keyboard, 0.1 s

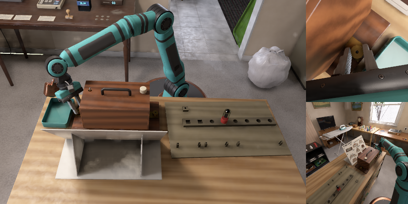R -299 907 804, 35 89 -29, -64 0 -77, 26. Camera 954, 4 72 69, 100 -5 0

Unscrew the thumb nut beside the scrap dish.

> s1 q12 x6
